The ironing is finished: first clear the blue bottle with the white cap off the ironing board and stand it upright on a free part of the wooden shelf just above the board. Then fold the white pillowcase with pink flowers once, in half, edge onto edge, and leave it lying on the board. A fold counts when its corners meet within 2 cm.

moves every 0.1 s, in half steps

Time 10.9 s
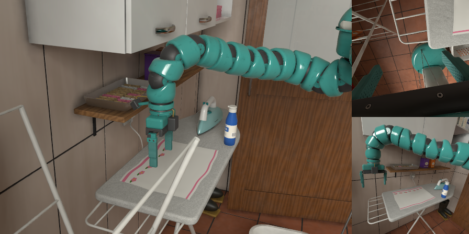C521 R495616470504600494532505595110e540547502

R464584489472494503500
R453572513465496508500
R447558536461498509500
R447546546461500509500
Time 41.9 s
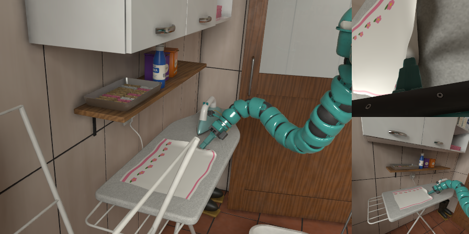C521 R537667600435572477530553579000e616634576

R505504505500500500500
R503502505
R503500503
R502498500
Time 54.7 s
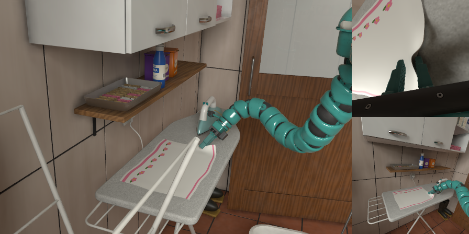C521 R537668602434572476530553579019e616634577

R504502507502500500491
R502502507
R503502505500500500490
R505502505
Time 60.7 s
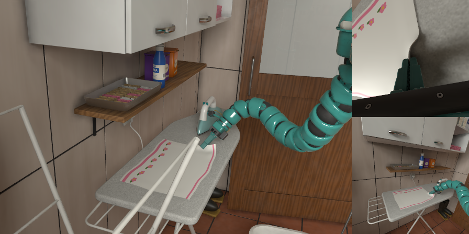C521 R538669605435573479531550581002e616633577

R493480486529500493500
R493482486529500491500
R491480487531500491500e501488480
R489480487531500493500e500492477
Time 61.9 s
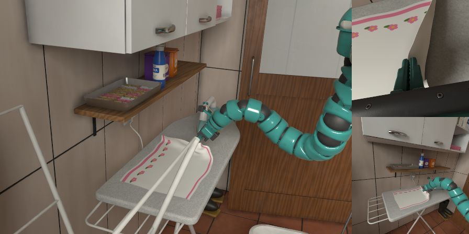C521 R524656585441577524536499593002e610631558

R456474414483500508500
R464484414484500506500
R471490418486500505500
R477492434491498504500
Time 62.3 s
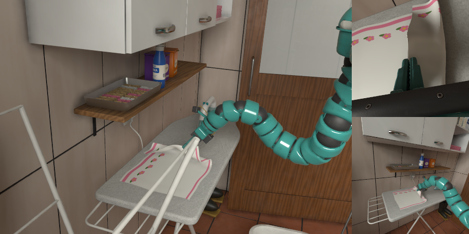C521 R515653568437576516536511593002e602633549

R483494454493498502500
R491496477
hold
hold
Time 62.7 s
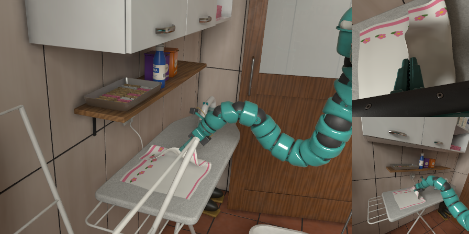C521 R513652562436576513535514593002e599633547

hold
R501498496
hold
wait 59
R501498494498500501500
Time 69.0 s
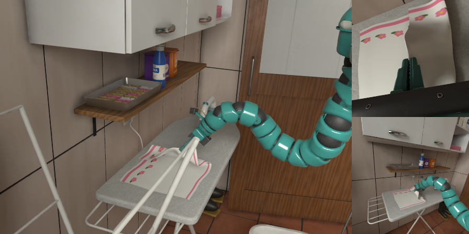C521 R513652562436576513535514593002e599633547

R504502483493500502500
R506508468489500503500
R506512454485500502500
R506516446483498502500
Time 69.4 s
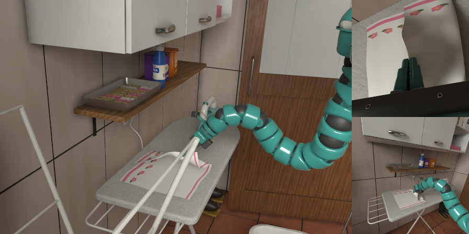C521 R514654554435575506535523591002e601635543

R501516440487498501500
R494514441e501512473
R488510443502500499500e492504475
R482506448509500498500e484498475
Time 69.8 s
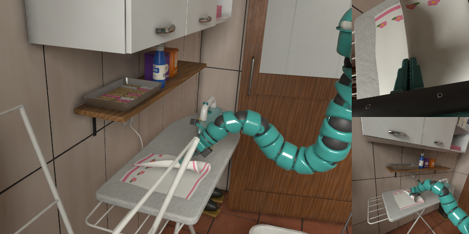C521 R512657543435576504534525591002e600638537

R481500454509500496500
R485498463509500498500
R493498480
hold
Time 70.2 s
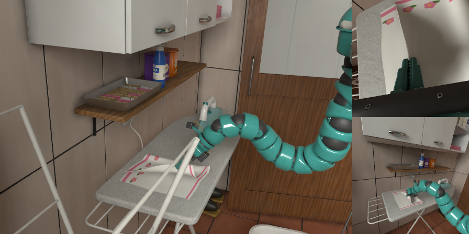C521 R509657537436576508535520592002e597637533

R500498498
hold
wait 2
R501498496500500498500
hold
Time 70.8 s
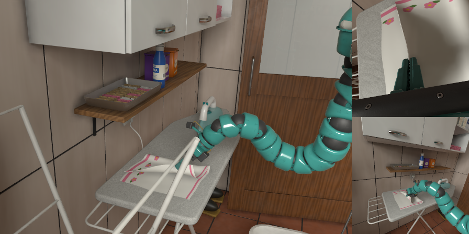C521 R509657537436577508535520592002e597637533

R500498498
hold
hold
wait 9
R499502487507500498500
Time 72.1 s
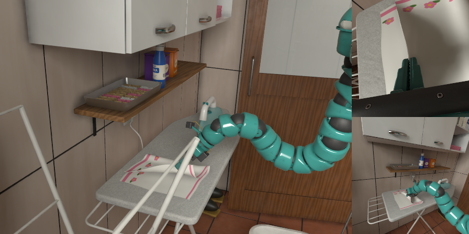C521 R509657537437577508535519592002e596637533

R495506478516500494500
R491508469521500491500
R490508465523500489500
R492510465525500490500
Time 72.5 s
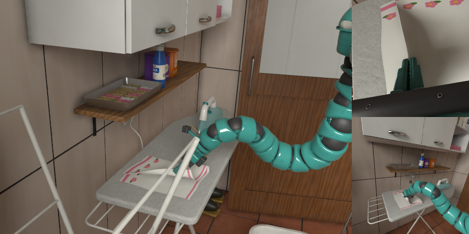C521 R507659532441579517535507593002e592635529

R494510466525500490500
R495508464526500488500
R495508464526500488500
R496512468523502489500
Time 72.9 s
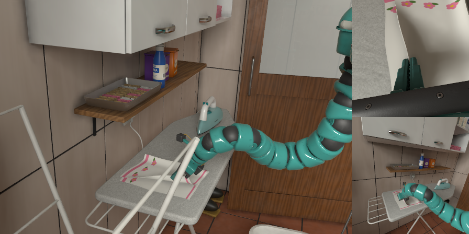C521 R505662525447579532535486593002e585633522

R498512475521502491500
R500510475517500490500
R502510478517500492500
R502512482514500493500
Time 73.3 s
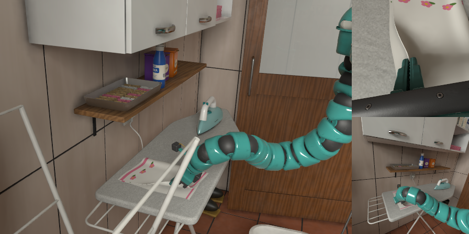C521 R505665519453576545534469589002e581632515

R502510484512500493500
hold
R501498494
R503498497502500500500
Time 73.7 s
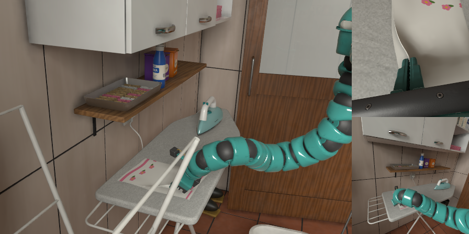C521 R505666518456575549533463587002e579632512

hold
R500500498
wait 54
R500498498500500500522
hold
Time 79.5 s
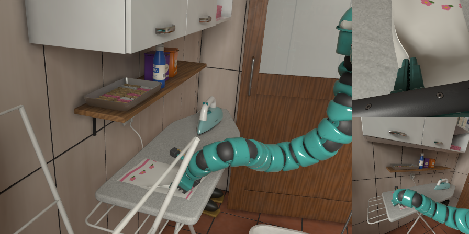C521 R505666518456575549533463587002e579632511

hold
R503498497
hold
hold
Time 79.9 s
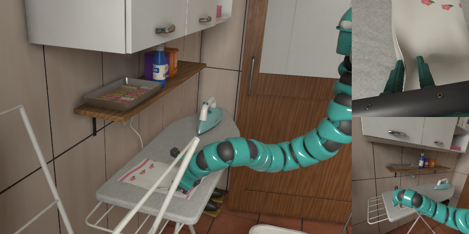C521 R505666517456575549533463587024e579632511

R500498498
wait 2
R501496496
R503494495
R505488487500500502500
R508478475497500505503
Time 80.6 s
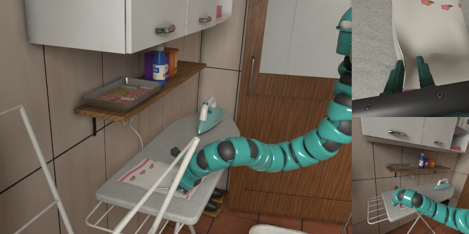C521 R505666517456575549533463587024e579632511

R507466465494498509500
R502456461495498513508
R490446465495496519500
R477430467495494528506
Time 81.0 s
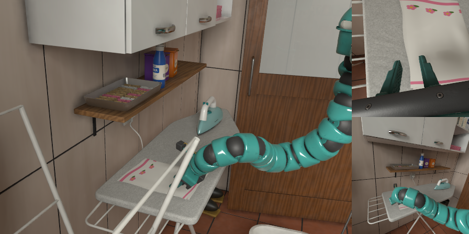C521 R505656509447572545534470589032e581630509

R471422470496494532500e499482506
R470424474496494530500e497484505
R475436477497494526500e498488501
R482452481497494520500
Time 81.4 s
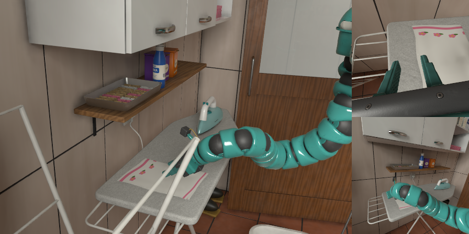C521 R499641504431560540536480591038e580627509

R491470487499496512500
R497488495501500504503
hold
R500500498500500500500
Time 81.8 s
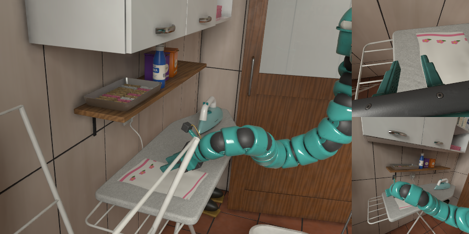C521 R498637502427557539536482592041e580626509

hold
hold
hold
hold
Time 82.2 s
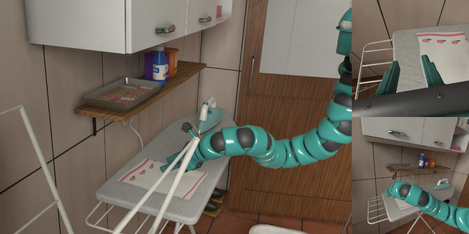C521 R497637502427557539535483592041e580626509

hold
hold
hold
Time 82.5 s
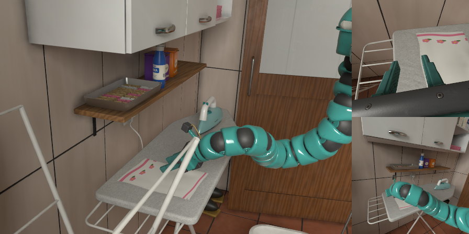C521 R497637502427557539535483592041e580626509

hold
hold
hold
hold
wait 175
done
